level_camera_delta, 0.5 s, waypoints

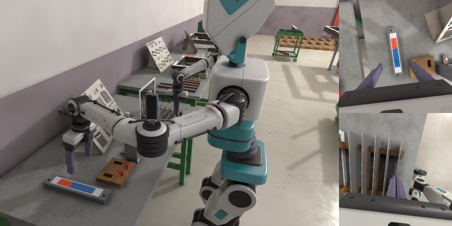R 61 723 1333, 0 100 0, 95 0 -31, 1. L -337 599 701, -19 98 6, 30 0 95, 95. Base. Camera 772, 1 47 88, 100 -2 0

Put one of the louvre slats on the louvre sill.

R500468498500500500499 L500500500500500500500 B500500500
